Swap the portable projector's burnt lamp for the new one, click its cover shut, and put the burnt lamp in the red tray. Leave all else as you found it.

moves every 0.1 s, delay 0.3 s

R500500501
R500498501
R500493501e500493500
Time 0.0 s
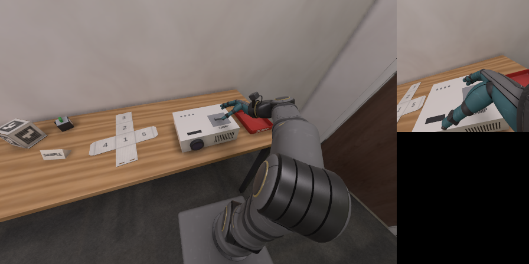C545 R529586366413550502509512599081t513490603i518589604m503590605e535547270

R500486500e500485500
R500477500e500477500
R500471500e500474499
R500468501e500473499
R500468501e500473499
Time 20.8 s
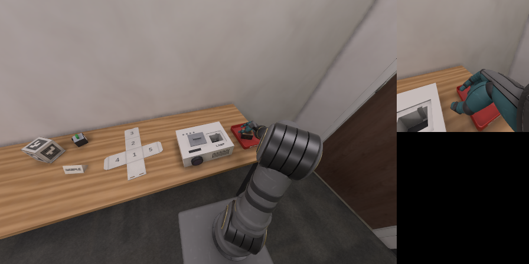C545 R559629381439568539552497586019t512518605i513561605m505537562e543550288

R493502493500502502500
hold
hold
hold
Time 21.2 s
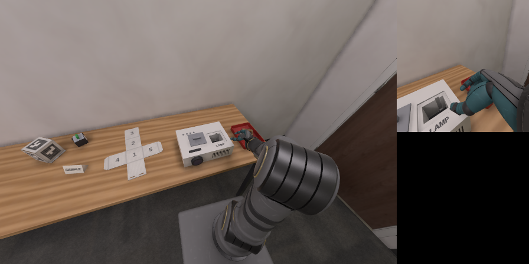C545 R549629370438562549561499579021t513516605i513562605m505537562e538548276

R501500501
B501504500
B503511501
B505519501
B507527502
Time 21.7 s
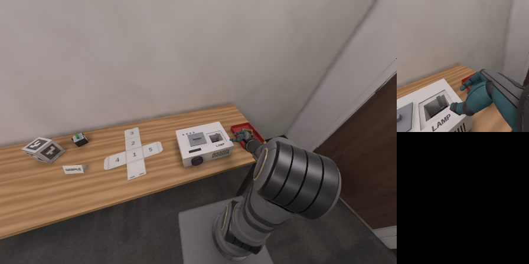C545 R549629369438561549561500579021t513516605i513562605m505537562e537548275

B509535503
B511543503
B512549503
B514555504
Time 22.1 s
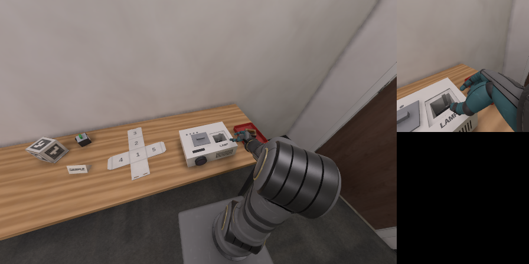C545 R549629369438561549561500579021t513516605i513562605m505537562e537548275

B515561505
B517566505
B518569505
B519572505
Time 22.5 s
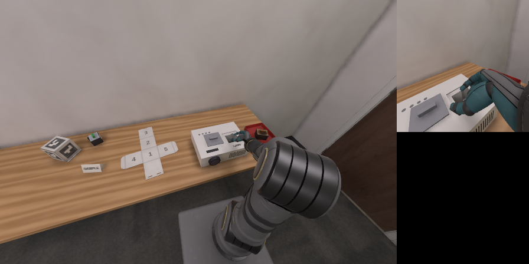C545 R549629369438561549561500579021t513516605i513562605m505537562e537548276

B519574505
B519576505
B519576505
B519575505
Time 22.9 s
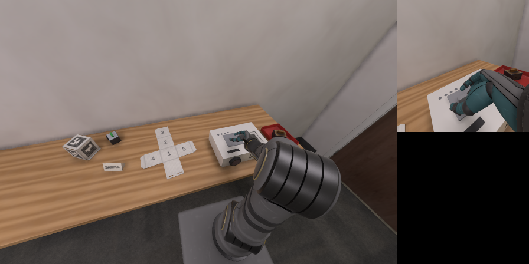C545 R549629369438561549561500579021t513516605i513562605m505537562e537548275

B518573506
B517570506
B517566505
B516562504
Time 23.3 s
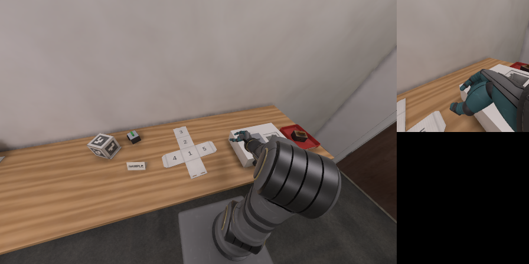C545 R549629369438561549561500579021t513516605i513562605m505537562e538548276

B515557504
B513552504
B511545503
B509538502
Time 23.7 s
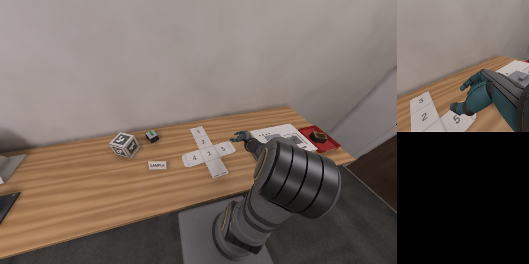C545 R549629369438561549562500579021t513516605i513562605m505537562e538548275

B508529502
B506522502
B504513501
hold
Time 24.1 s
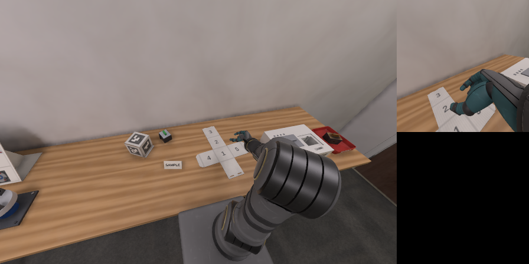C545 R549629369438561549562500579021t513516605i513562605m505537562e538548275

hold
hold
hold
hold
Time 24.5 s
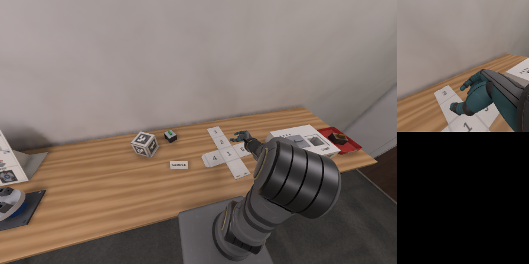C545 R549629369438561549562500579021t513516605i513562605m505537562e538548276

Rt500499500i500502500m500500501
Rt500493501i501509501m499501511
Rt500484501i504518501m499514531
Rt500478499i506522499m499534539
